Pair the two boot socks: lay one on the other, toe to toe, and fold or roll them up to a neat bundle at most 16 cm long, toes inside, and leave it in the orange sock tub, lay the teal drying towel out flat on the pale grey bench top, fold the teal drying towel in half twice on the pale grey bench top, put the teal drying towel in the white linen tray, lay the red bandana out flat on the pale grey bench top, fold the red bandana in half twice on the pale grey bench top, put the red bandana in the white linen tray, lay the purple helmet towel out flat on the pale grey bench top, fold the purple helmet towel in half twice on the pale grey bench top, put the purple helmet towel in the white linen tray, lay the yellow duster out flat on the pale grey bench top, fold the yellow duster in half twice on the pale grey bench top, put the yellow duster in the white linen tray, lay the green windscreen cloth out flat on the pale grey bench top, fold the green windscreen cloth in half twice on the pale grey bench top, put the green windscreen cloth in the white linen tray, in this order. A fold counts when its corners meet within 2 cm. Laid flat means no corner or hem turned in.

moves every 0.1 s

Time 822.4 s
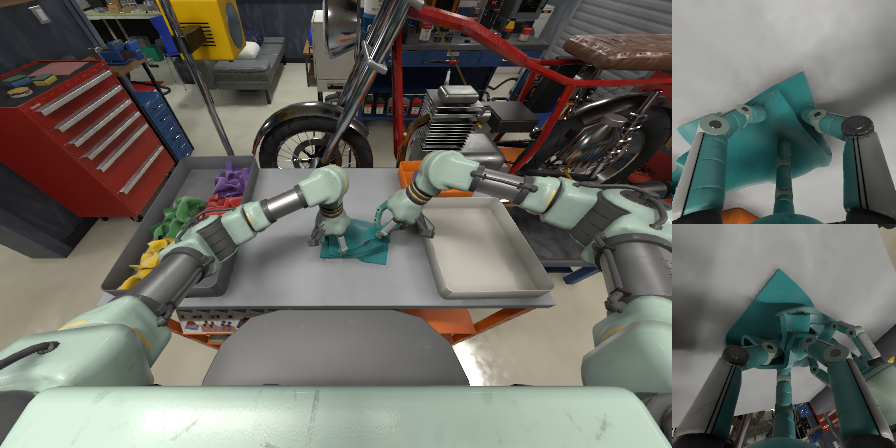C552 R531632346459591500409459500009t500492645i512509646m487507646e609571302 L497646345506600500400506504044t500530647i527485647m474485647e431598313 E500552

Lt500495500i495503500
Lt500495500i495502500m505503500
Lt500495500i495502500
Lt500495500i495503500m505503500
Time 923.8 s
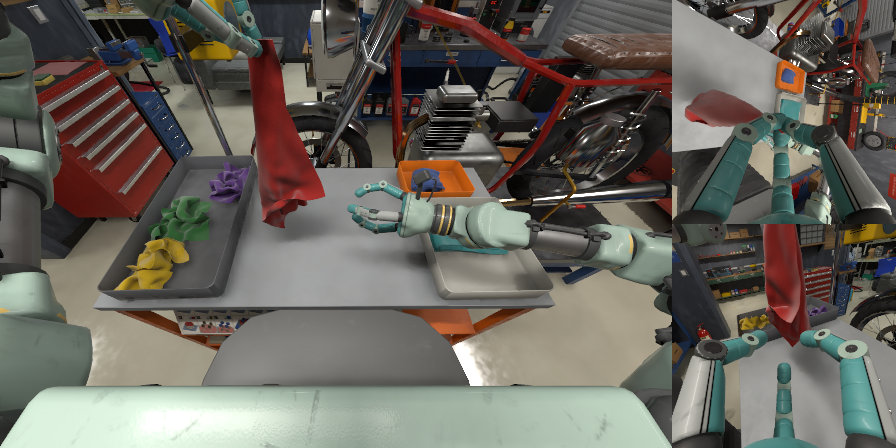C552 R509590331406512532533560573044t500470647i526515646m474515646e627572282 L469523346556568547543427554000t500502646i507500648m495492647e395538312 E500552

R477498514
R472498516
R471499516
R470499514
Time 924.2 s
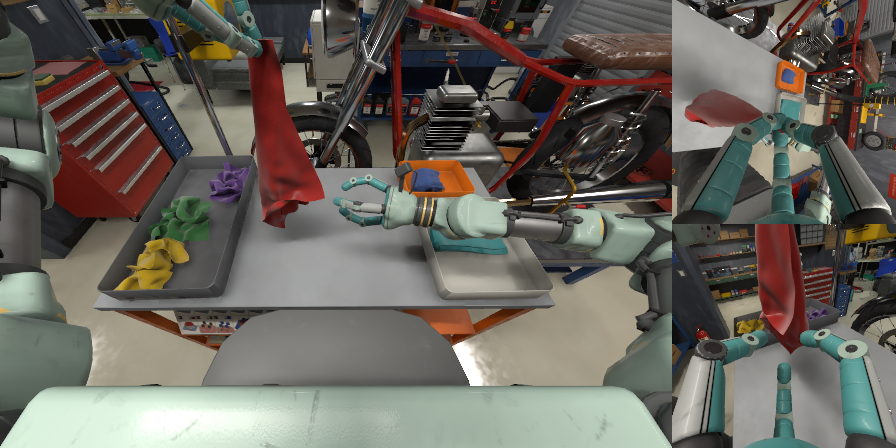C552 R501590336406512532533560573044t500470647i526515646m474515646e621570291 L469523346556568547543427554000t500502646i507500648m495492647e395538312 E500552

R470500513
R470501511
R471502509
R475503506e477503519
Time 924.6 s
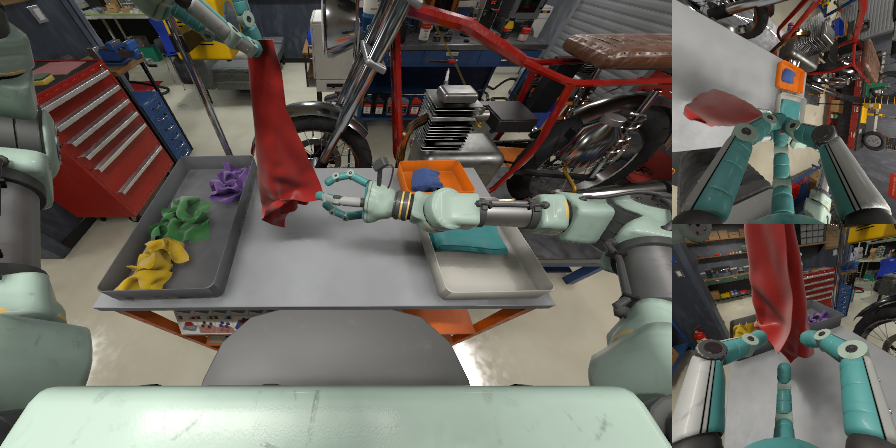C552 R492591341406512532533560573044t500470647i526515646m474515646e612569300 L469523346556568547543427554000t500502646i507500648m495492647e395538312 E500552

R480502504
R488501501
L500499498
hold
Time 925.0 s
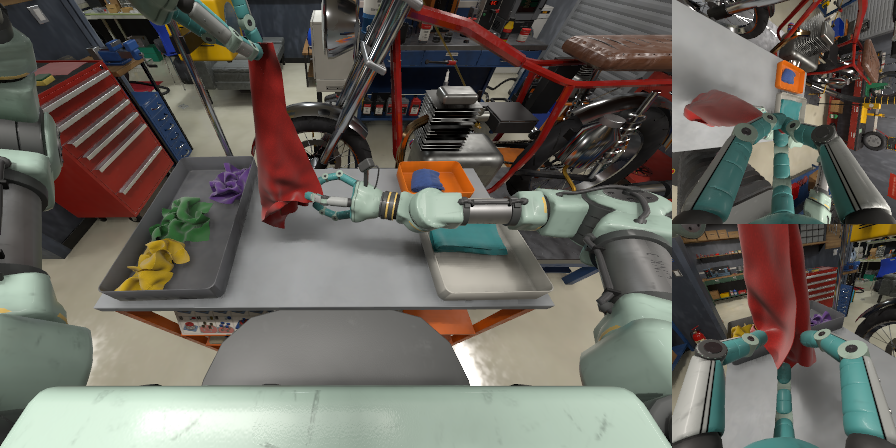C552 R487593342406512532533560573044t500470647i526515646m474515646e608570304 L469524346556568547543427554000t500502646i507500648m495492647e395539311 E500552

hold
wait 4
R501498499
hold
hold
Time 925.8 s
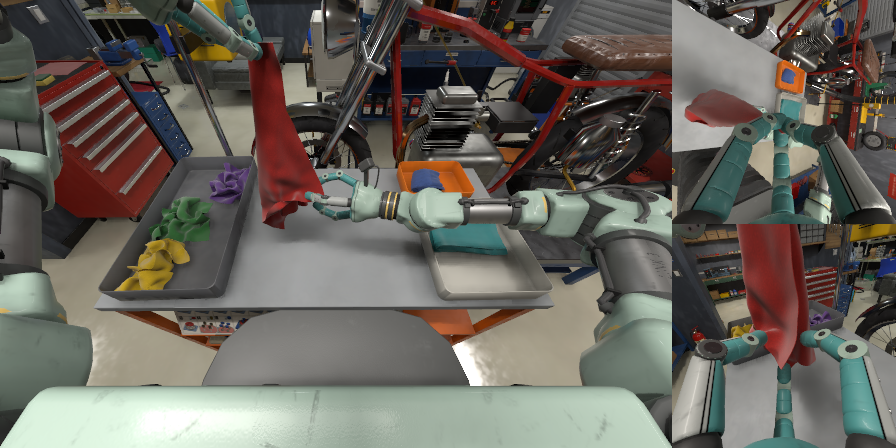C552 R487592342406512532533560573044t500470647i526515646m474515646e608570304 L469524346556568547543427554000t500502646i507500648m495492647e395539311 E500552

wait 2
Rt500505500i496498500m504498500
hold
Rt500505500i496498500m504498500
Rt500505500i496498500m504498500
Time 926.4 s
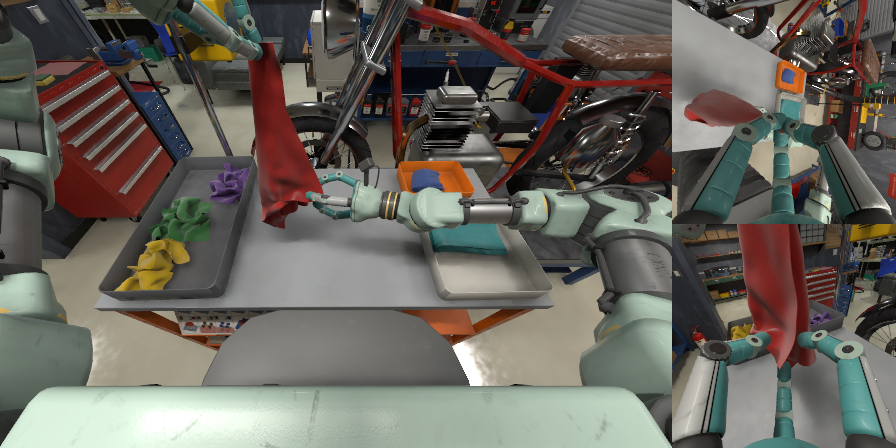C552 R487592342406512532533560573037t500474647i523513646m477514646e608570304 L469524346556568547543427554000t500502646i507500648m495492647e395539311 E500552

Rt500505500i496498500m504498500
Rt500505500i496498500m504497500
Rt500505500i496497500m504497500
Rt500505500i496497500m504497500
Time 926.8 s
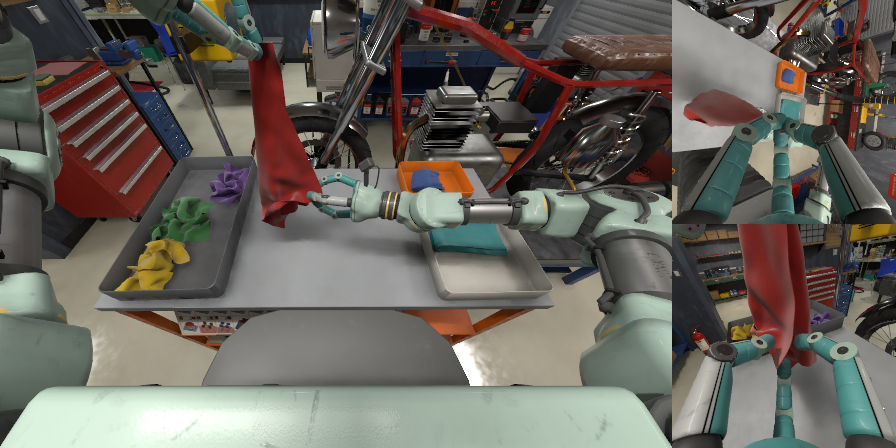C552 R487592342406512532533560573026t500480647i518511646m481511646e608570304 L469524346556568547543427554000t500502646i507500648m495492647e395539312 E500552

Rt500505500i496497500m504498500
Rt500505500i496498500m504498500
Rt500505500i496498500m504498500
Rt500505500i496498500m504498500
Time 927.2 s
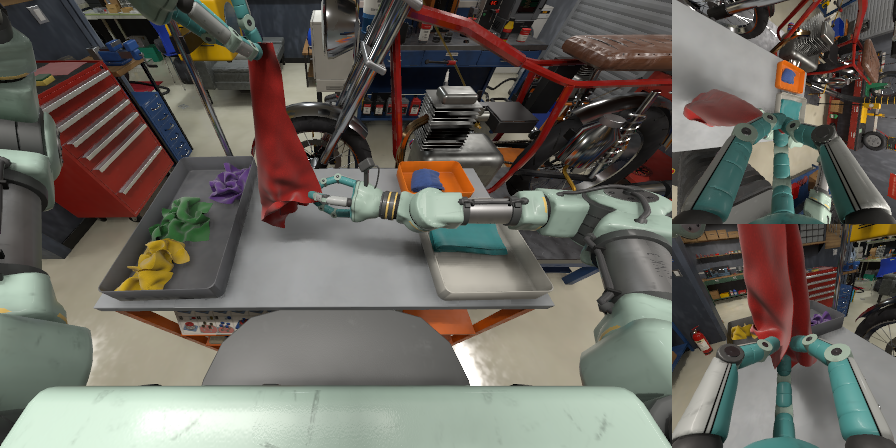C552 R487592342406512532533560573014t500487647i514508647m486508647e608570304 L469524346556568547543427554000t500502646i507500648m495492647e395539312 E500552

Rt500505500i496497500m504497500
Rt500505500i496497500m504497500
Rt500505500i496497500m504497500
Rt500505500i495498500m505498500
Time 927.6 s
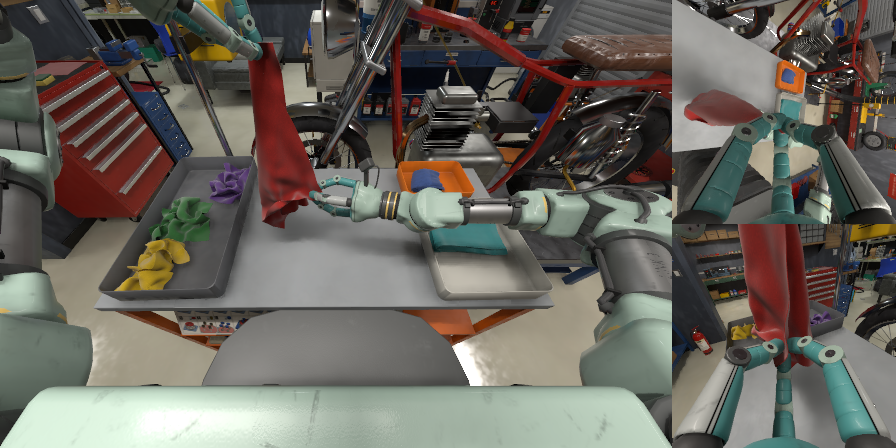C552 R487592342406512532533560573005t500492647i510505647m490506647e608570304 L469524346556568547543427554000t500502646i507500648m495492647e395539311 E500552

Rt500506500i495497500m505497500
Rt500507499i494496499m506496499
Rt500503498i495497498m507495498
Rt500505498m505497498
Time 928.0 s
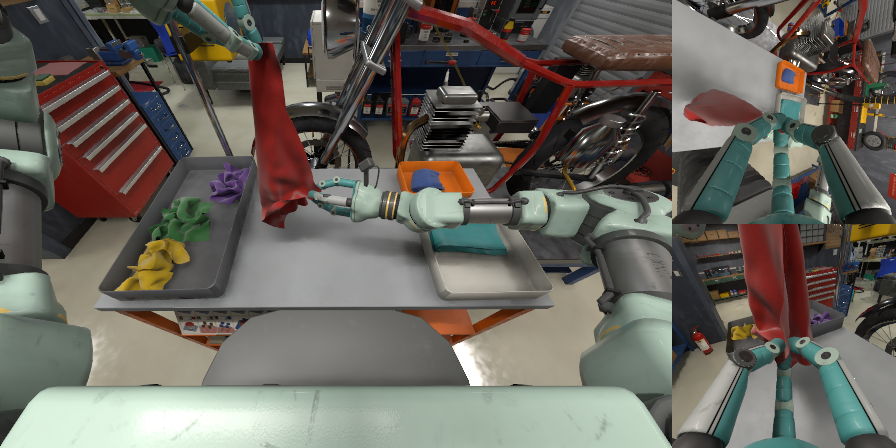C552 R487592342406512532533560573003t500492649i509506649m492505649e608570304 L469524346556568547543427554000t500502646i507500648m495492647e395539311 E500552

Rt500514493i485491491m514491491
Rt500522488i476486483m524486483
Rt500527482i470482475m530482475
Rt500526483
